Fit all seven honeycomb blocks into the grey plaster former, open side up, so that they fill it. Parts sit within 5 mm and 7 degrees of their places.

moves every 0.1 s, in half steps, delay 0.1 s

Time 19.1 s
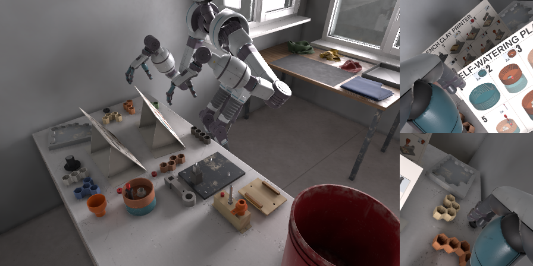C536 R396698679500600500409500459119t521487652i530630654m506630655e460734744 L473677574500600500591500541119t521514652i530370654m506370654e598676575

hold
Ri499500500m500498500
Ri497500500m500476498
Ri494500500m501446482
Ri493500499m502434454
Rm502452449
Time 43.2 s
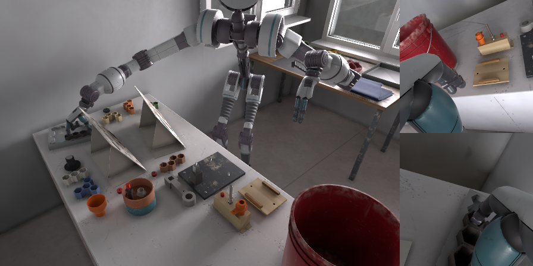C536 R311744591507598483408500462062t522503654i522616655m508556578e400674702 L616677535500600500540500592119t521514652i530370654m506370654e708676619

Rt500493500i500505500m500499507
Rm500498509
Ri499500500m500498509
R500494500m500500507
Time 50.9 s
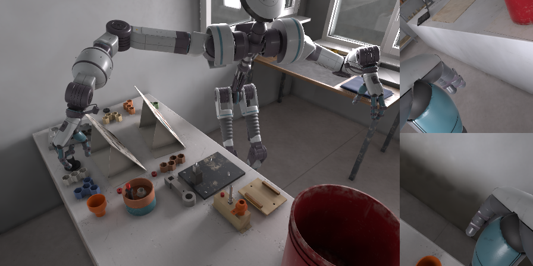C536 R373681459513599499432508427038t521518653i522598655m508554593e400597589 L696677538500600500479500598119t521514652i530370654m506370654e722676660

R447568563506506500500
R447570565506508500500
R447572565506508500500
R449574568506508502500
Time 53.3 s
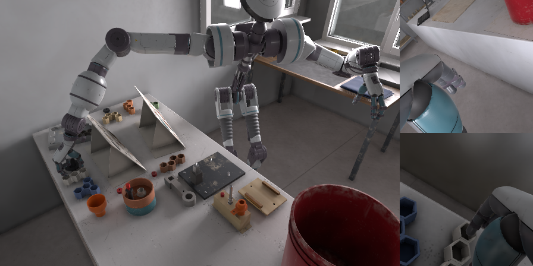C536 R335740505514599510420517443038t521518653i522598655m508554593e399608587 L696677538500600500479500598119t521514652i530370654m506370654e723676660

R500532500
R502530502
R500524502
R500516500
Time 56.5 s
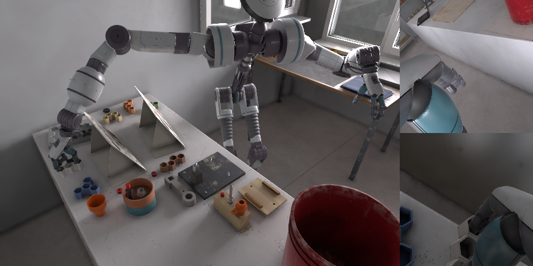C536 R331728503513599510422517439027t522526653i522593654m509555580e399605590 L696677538500600500479500598119t521514652i530370654m506370654e723676660

R479458485500494500500
R486474491500496500500
R494488496
hold
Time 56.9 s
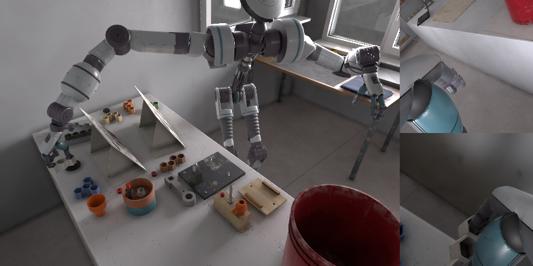C536 R327721500513599511425517436028t522526653i522593654m509556579e399605590 L696677538500600500479500598119t521514652i530370654m506370654e723676660

hold
hold
B499499496
B494496484
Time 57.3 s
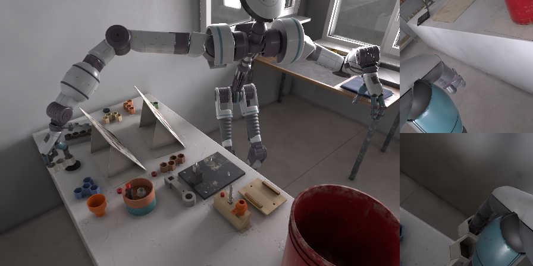C536 R327721500513599511425517437028t522526653i522593654m509556579e399605591 L696678537500600500480500598119t521514652i530370654m506370654e722676660

B488492467
B483489451
B478487439
B475485432
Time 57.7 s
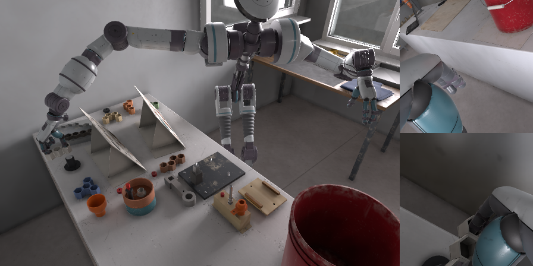C536 R306721537514599510417517447028t522526653i522593654m509556579e389605618 L677678527500600500492500600119t521514652i530370654m506370654e719676645

B475485431
B477486435
B480488443
B485490456
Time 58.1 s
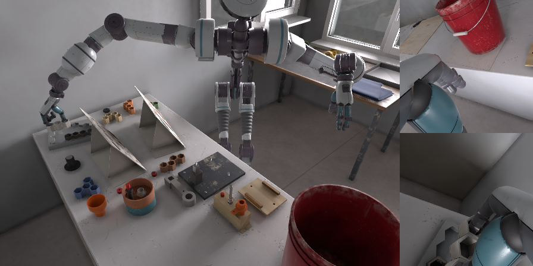C536 R285721597516599506409517463028t522526653i522593654m509556579e381605660 L647677517500600500511500599119t521514652i530370654m506370654e711676624

B491494473
hold
hold
hold
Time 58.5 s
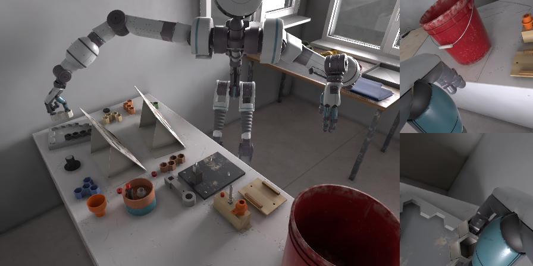C536 R281721611516599505407517468028t522526653i522593654m509556579e381605671 L640678514500600500516500599119t521514652i530370654m506370654e708676619

hold
hold
R498500504
hold
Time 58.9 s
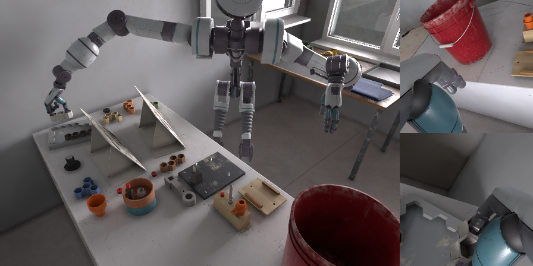C536 R281721612516599505407517468028t522526653i522593654m509556579e381605670 L640677515500600500516500599119t521514652i530370654m506370654e708676619

hold
R484518503500496500500
R466538508500494500500
R457552512500492500500
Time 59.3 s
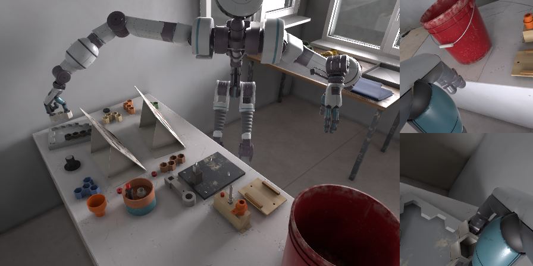C536 R278724613516599506408517466028t522526653i522593654m509556579e380611668 L640678515500600500516500599119t521514652i530370654m506370654e708676619

R461546512500492502500
R478528509
Rt503526494m500500499
hold
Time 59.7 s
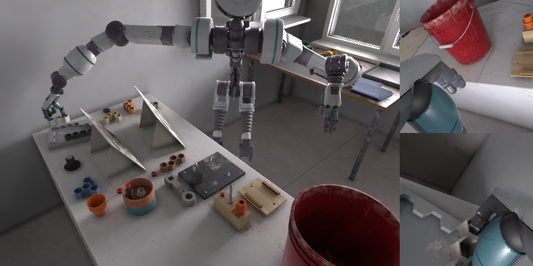C536 R273731614516599506409517462028t522526653i522593654m509556579e378618664 L639677514500600500516500599119t521514652i530370654m506370654e708676619

hold
hold
hold
R498502500
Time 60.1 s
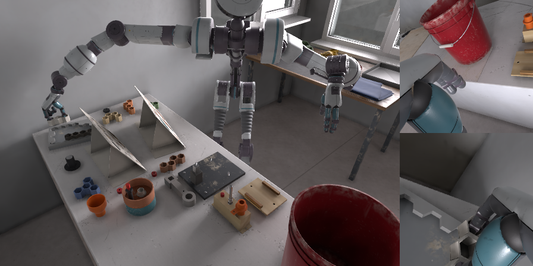C536 R273731614515599506409516462028t522526653i522593654m509556578e378618664 L640677515500600500516500599119t521514652i530370654m506370654e708676619

hold
hold
hold
hold
R500510500
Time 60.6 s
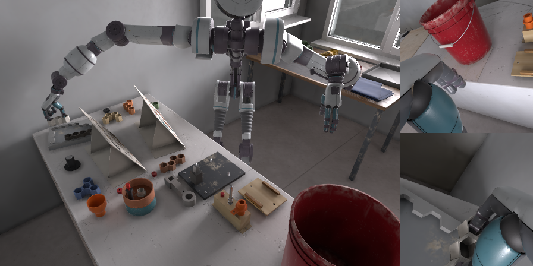C536 R273731614515599506409516462028t522526653i522593654m509556578e378618664 L640677515500600500516500599119t521514652i530370654m506370654e708676619

R500520500498500500500
R502526498496502500500
R502524498
R502524498
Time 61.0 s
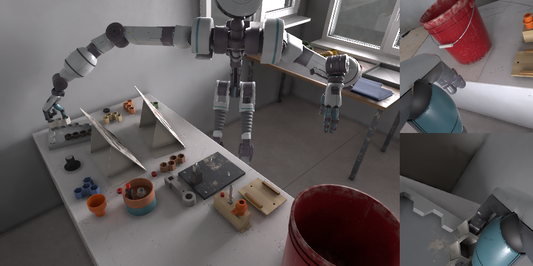C536 R273736614515599504409516463028t522526653i522593654m509556578e378621663 L640677515500600500516500599119t521514652i530370654m506370654e708676619

R502522498498500500500
R502520500
R500516500
R500514500
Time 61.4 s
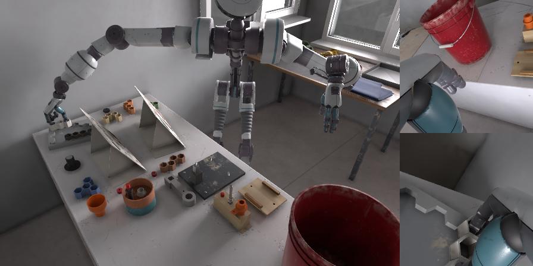C536 R273740614515599503409516463028t522526653i522593654m509556578e378624661 L640677515500600500516500599119t521514652i530370654m506370654e708676619

R500512500
R498516500
R496516500
R498514500
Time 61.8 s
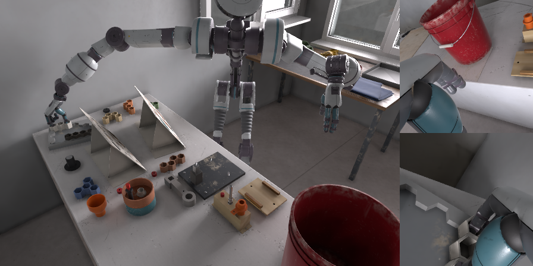C536 R273743614516599503409516463028t522526653i522592654m509556578e378626659 L640677515500600500516500599119t521514652i530370654m506370654e708676619

R500510500
R500506500
R500504500
hold
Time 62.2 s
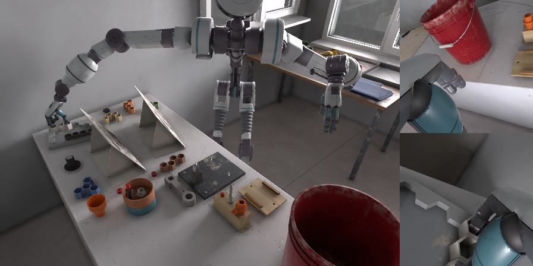C536 R273745614515599503408515463028t522525653i522592654m509556578e377627659 L640677515500600500516500599119t521514652i530370654m506370654e708676619

hold
R500506500t501514498i501486498
Rt500501500i500500501
Rt500499500i500501500
hold
Ri500500499
Rt500499500i500501500
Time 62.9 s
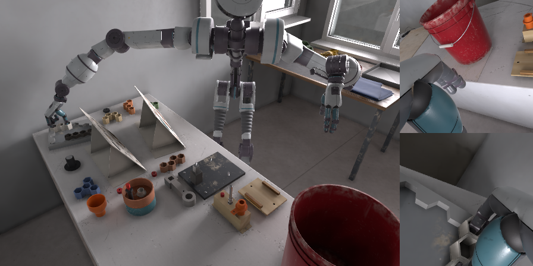C536 R273745614515599503408515463031t522523653i522594654m509556578e377628659 L640677515500600500516500599119t521514652i530370654m506370654e708676619

Rt500495500i500505500m500500501
Rt500493500i500507500m500499506
Rt500495500i500507500m500499507
Ri500507500m500500507
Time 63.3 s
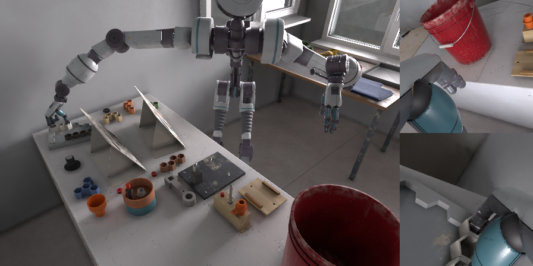C536 R273745614515599503408515463038t522517653i522597654m509555584e377627659 L640677515500600500516500599119t521514652i530370654m506370654e708676619

R498490498t499500500i499507500m500500507
R498470498m500500507
R506448496i499506500m500499505
R522434491
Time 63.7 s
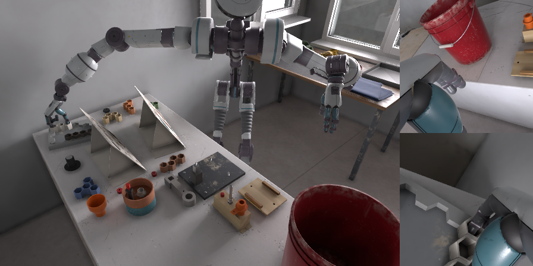C536 R273740614515599504408515463041t521517653i521603654m509555592e378623661 L640677514500600500516500599119t521514652i530370654m506370654e708676619

R545436484500504502500i500497500m500500501
R571452475500508504500i500495500m500500501
R589470472500510504500
R597480475498510502500i500497500e517414517
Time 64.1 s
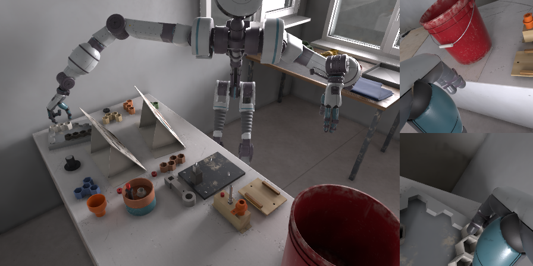C536 R286730610512599503406512467039t521517653i521600654m509554593e380605669 L640677515500600500516500599119t521514652i530370654m506370654e708676619

R597484483498510502500e520418509
R598486493498510504500e520424509
R600488505500510504500e523436519
R601490517500512504500e524452539
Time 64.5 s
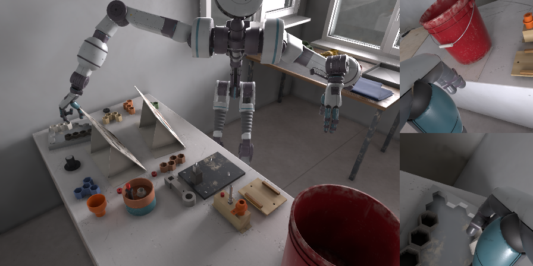C536 R307726608508600501404508474039t521517653i521598655m509554593e385589671 L640677514500600500516500599119t521514652i530370654m506370654e708676619

R599496533500514502500e528466551
R592496547498514504500e529472557
R587506558500512504500e529478557
R581508566500512504500e527482555
